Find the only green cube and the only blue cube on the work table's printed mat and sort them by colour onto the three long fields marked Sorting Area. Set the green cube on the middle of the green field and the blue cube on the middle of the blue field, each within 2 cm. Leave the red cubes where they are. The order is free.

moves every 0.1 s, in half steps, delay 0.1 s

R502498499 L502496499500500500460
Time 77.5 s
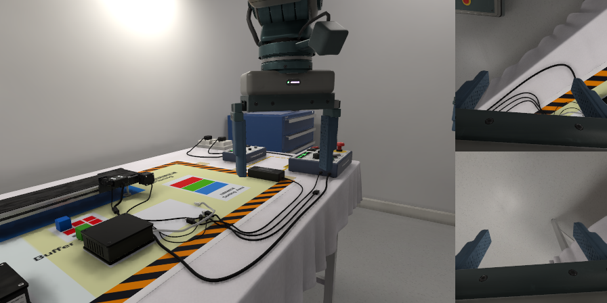C512 R673529433500600500401500484110e687506349 L519527336500600500401500484110e488458252

L489494509503496501460
L471492527507490501460
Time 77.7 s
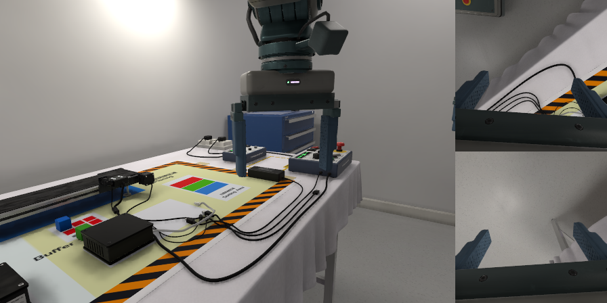C512 R673529433500600500401500484110e687506349 L519527337500600500401500483110e488458252

L444488550512484503500
L419482568518478505461
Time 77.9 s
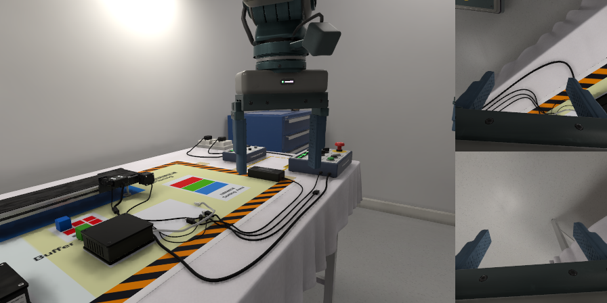C512 R673529433500600500401500484110e687506349 L515527340500600503402500479074e487456254

L400478579520472506500
L389476580521470508500
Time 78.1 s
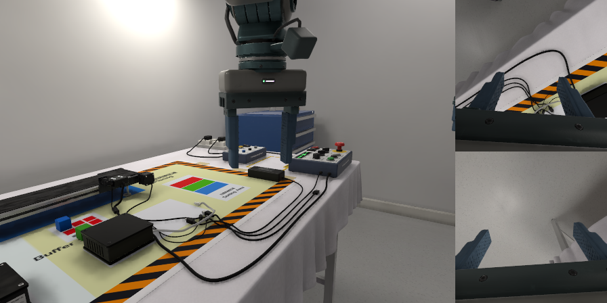C512 R673529433500600500401500484110e687506349 L507525346498600508404500473056e484452257

L383474576522468510500
L380474569522468510500
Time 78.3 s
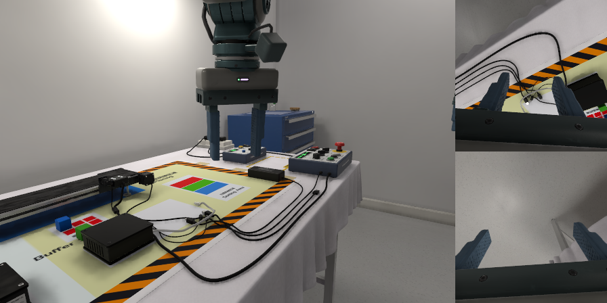C512 R673529433500600500401500484110e687506349 L498524353495599513407500464056e482449259

L375472562523468511500
L374472556523468511500
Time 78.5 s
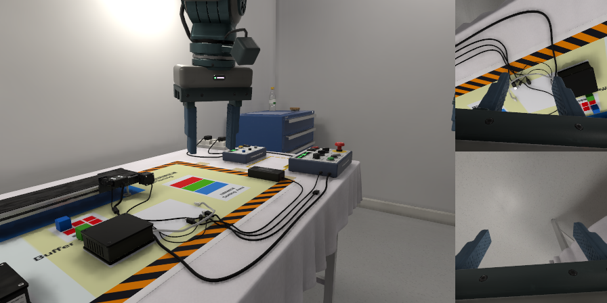C512 R673529433500600500401500484110e687506349 L488522358491598518410500456056e481446261

L371472551524468513500
L369474545522468514500
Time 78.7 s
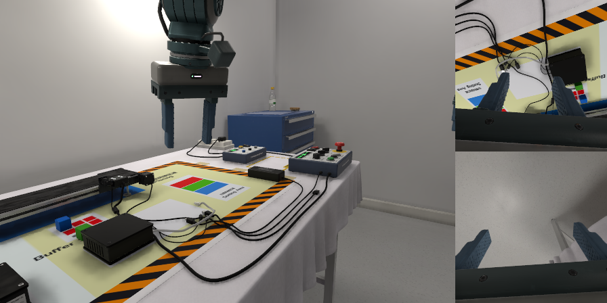C512 R673529433500600500401500484110e687506349 L477520363486596523415500448056e480443262

L366476540520468515500
L363476532521468517500
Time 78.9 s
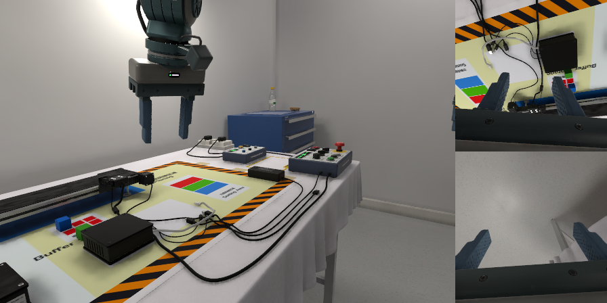C512 R673529433500600500401500484110e687506349 L469518366482595526418500442056e480443263

L361476524519466518500
L361476518519468518500
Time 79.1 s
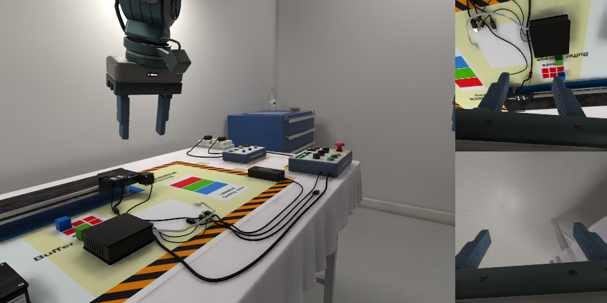C512 R673529433500600500401500484110e687506349 L458517369475592529424500435056e480444264

L362476511517468518500
L365478503516470519500
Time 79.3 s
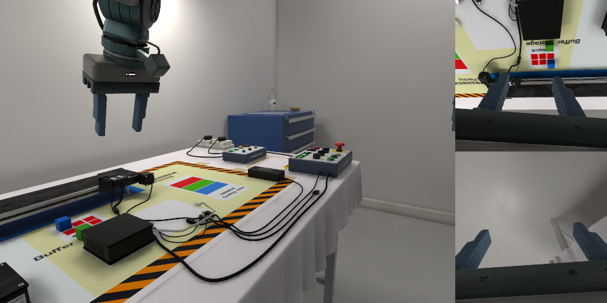C512 R673529433500600500401500484110e687506349 L444515371466589532432500427056e480447266

L381480495512472516500
L403484494510478513500
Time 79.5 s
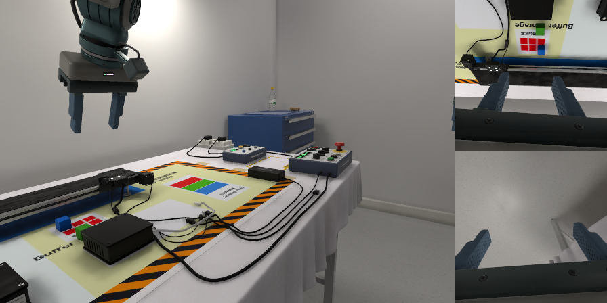C512 R673529433500600500401500484110e687506349 L433513371460586532438500422056e481449267

L434488495507484510500
L465492496
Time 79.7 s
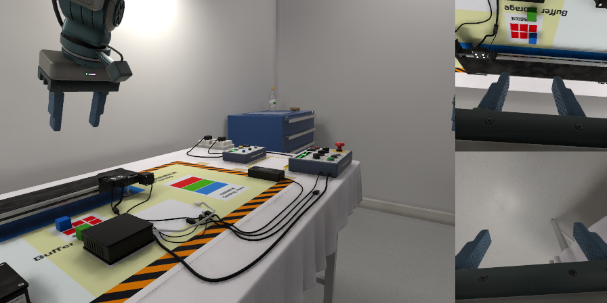C512 R673529433500600500401500484110e687506349 L426512371456584532442500419056e481450268

hold
hold
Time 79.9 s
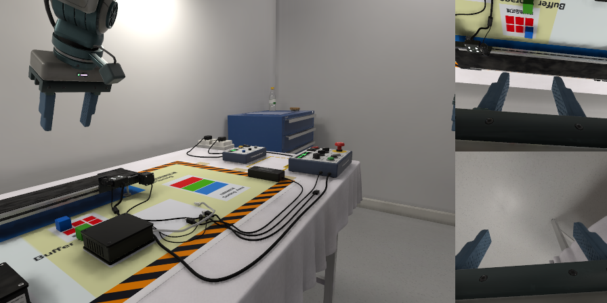C512 R673529433500600500401500484110e687506349 L424512371455583532443500418056e481451269

hold
hold
L503496497
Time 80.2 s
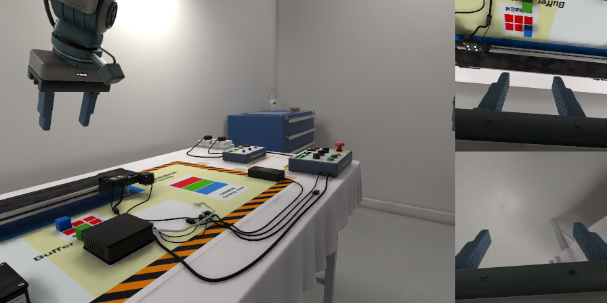C512 R673529433500600500401500484110e687506349 L424512370454583531443500418056e481451269

hold
R501506497e498506501 L503504497e501512502
R503518497e498518501 L503516497e501526502
R503534497e498534501 L503532497e502542504
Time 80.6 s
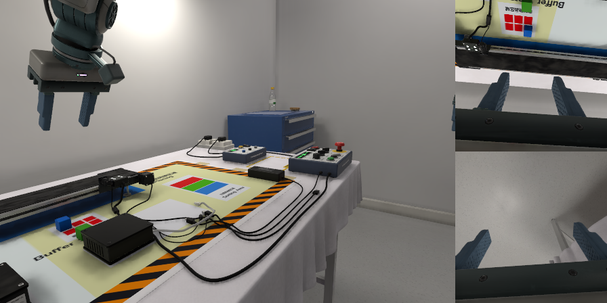C512 R673530433500600500401500484110e687507349 L424513370454583532443500418056e481452269

R502548499e498546501 L502546499e503556503
R502560499e500554500 L502558499e506570504
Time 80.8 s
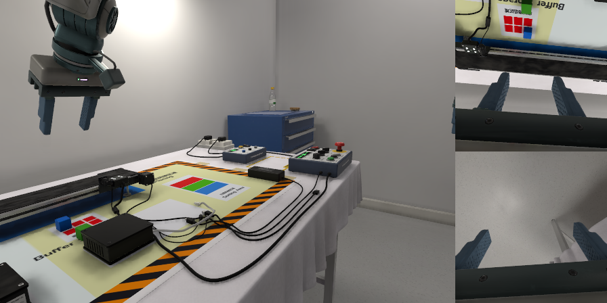C512 R673533433500600500401500484110e687510349 L424516370454583531443500418056e481456269

R502562499e500556500 L502562499e506572504
R502560499e500556500 L504558498e503568503
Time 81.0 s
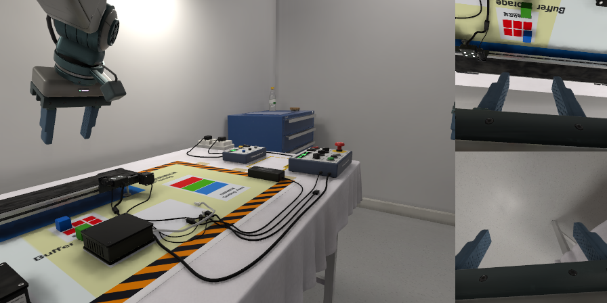C512 R673538433500600500401500484110e687515349 L424521370454583532443500418056e482462269

R502556499e498556501 L503554497e503564503
R504554498e498556501 L503552497e501562502
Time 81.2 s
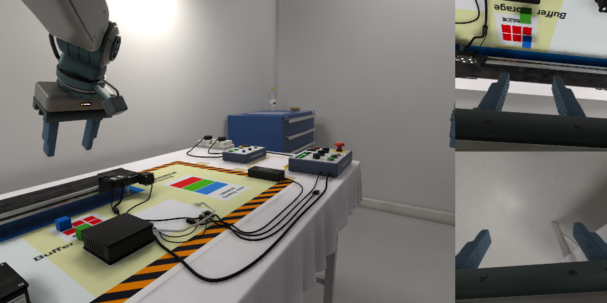C512 R673543433500600500401500484110e687519349 L424526370454583532443500418056e482466269

R504554498e499556503 L503552497e501562502
R502556499e498556501 L502554499e503566503
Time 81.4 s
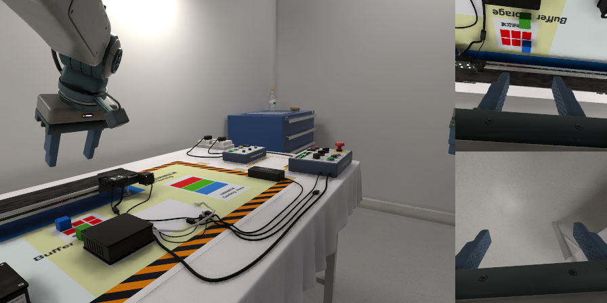C512 R673548433500600500401500484110e687524349 L424531370454583532443500418056e482471269

R502552499e498556501 L502550499e502562504
R502554499e498556501 L502552499e502562504
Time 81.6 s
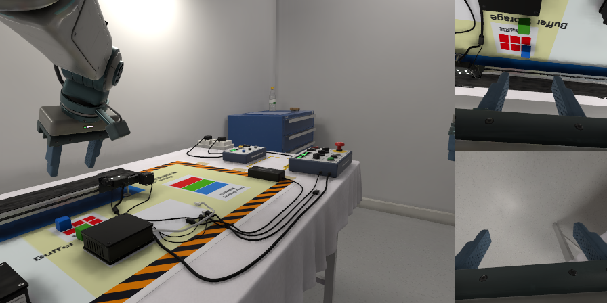C512 R673552433500600500401500484110e687529349 L424535370454583532443500418056e482476269

R501554497e498556501 L501552497e501562502
R501556497e498556501 L503554497e503562501
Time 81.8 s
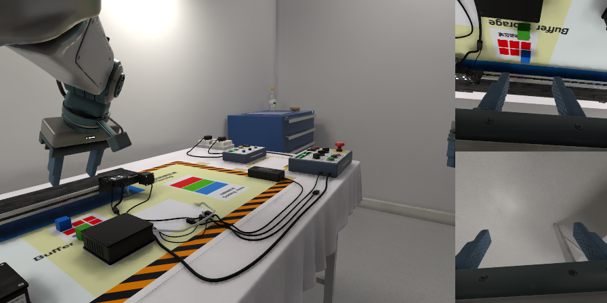C512 R673557433500600500401500484110e687533349 L424540370454583532443500418056e482480269

R501552497e498556501 L503552497e501560502
R502550499e499556503 L504550498e501558502
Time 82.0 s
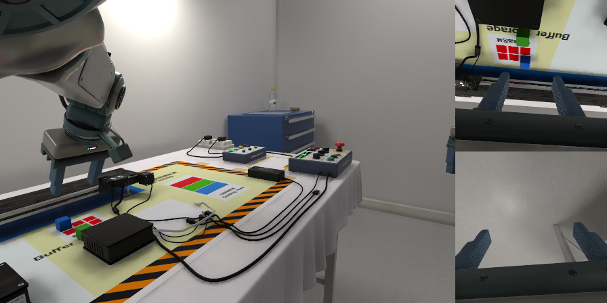C512 R673562433500600500401500484110e687538349 L424544370454583532443500418056e482485269

R502544499e498554505 L502542499e498552501
R502532499e498544505 L502530499e498540501
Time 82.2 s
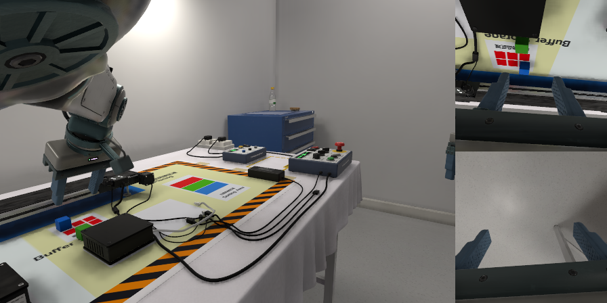C512 R673566433500600500401500484110e687542349 L424549370454583532443500418056e482489269

hold
hold
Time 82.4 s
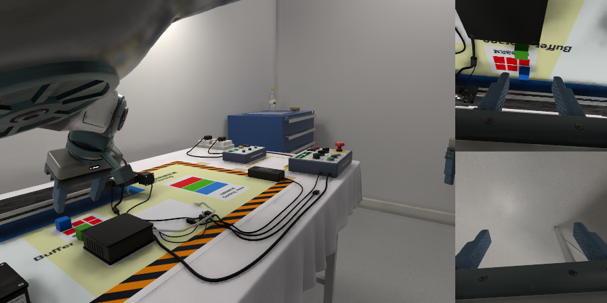C512 R673569433500600500401500484110e687545349 L424552370454583532443500418056e481491269

hold
hold
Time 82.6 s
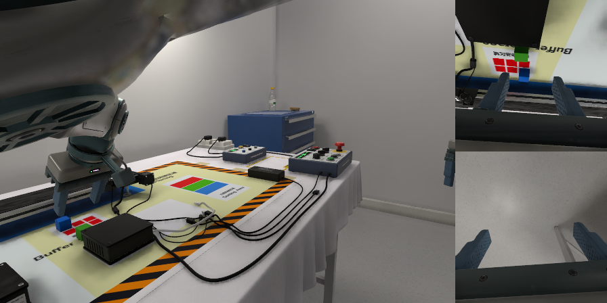C512 R673569433500600500401500484110e687546349 L424552370454583532443500418056e481491269

L496512511502496504500
L489528525503492507500
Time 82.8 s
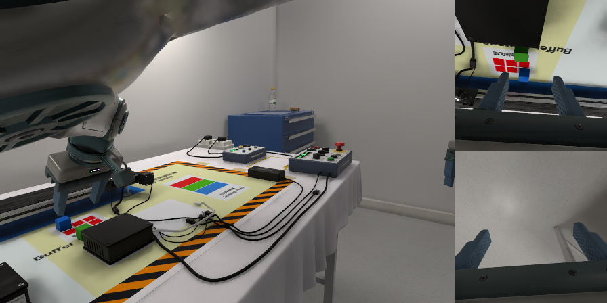C512 R673569433500600500401500484110e687546349 L424552370454583532443500418056e482492269

L484552541506488508500
L479566549507486510500
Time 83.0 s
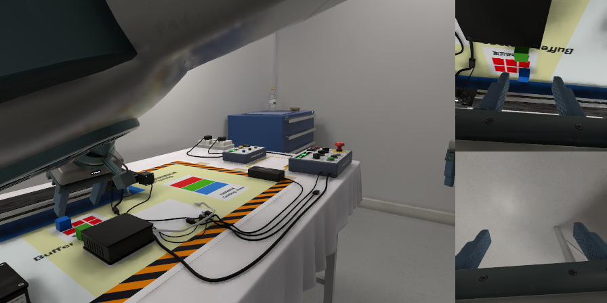C512 R673569433500600500401500484110e687546349 L423555372452582531445500416056e485501273

L479572545
L478570534503494505500
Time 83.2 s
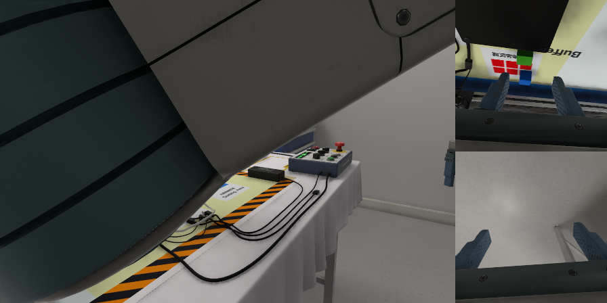C512 R673569433500600500401500484110e687546349 L421560377449580531449500414056e489509279

L481558522
L486544513
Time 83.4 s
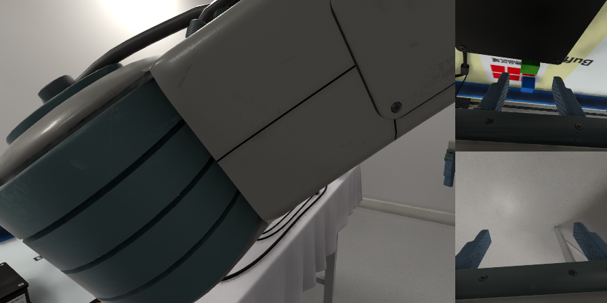C512 R673569433500600500401500484110e687546349 L419566379447579530450500413056e492514284

L492526506
hold
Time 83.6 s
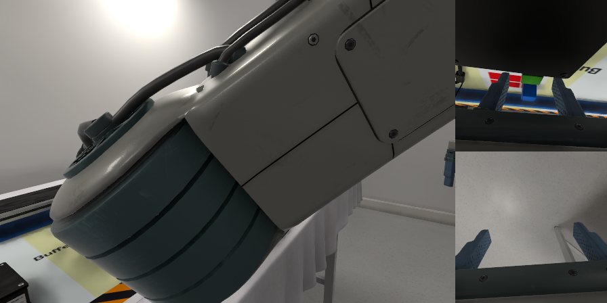C512 R673569433500600500401500484110e687546349 L418570381447579530450500413056e494516287

hold
L501498497501500502460
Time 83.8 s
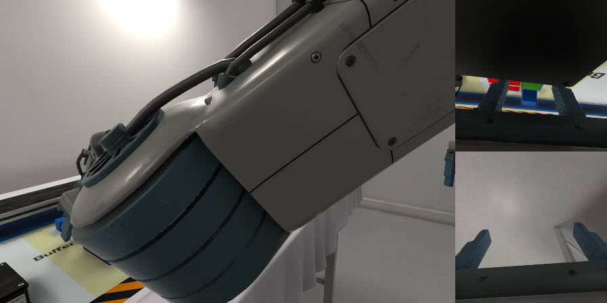C512 R673569433500600500401500484110e687546349 L417571381447579530450500413056e494516287

L501496497501500502460
L502496499500500500460
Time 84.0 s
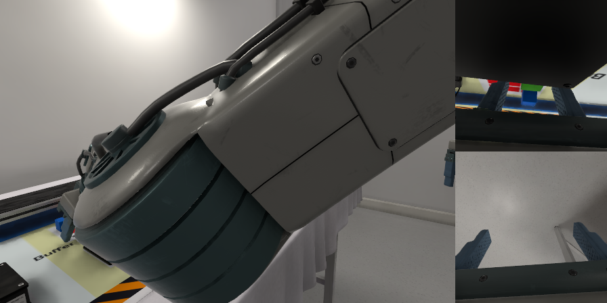C512 R673569433500600500401500484110e687546349 L417571381447579531450500413056e494516287

L502496499
L502496499500500500474
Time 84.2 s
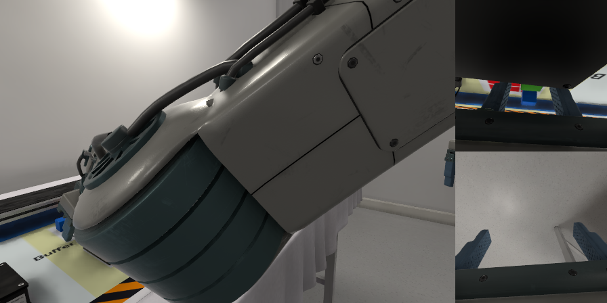C512 R673569433500600500401500484110e687546349 L417571381447579531450500413029e494516287

hold
L504494498
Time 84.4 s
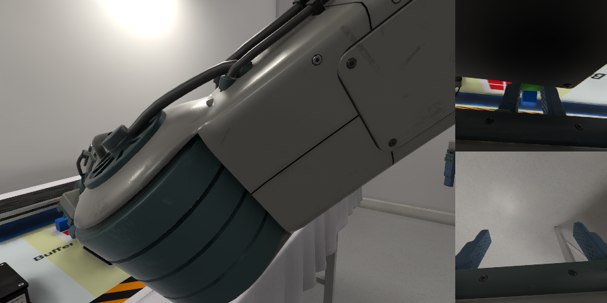C512 R673569433500600500401500484110e687546349 L417571381447579531450500413024e494516287

L505480497
L508460498
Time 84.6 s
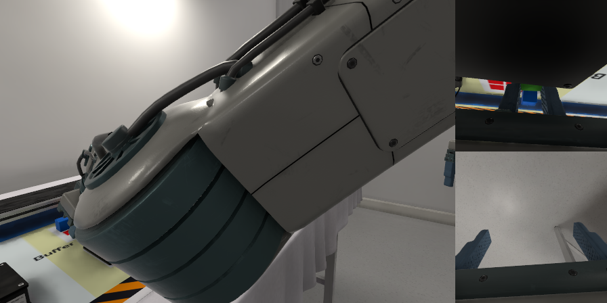C512 R673569433500600500401500484110e687546349 L417571381447579531450500413024e494516287

L514440507
L520432515
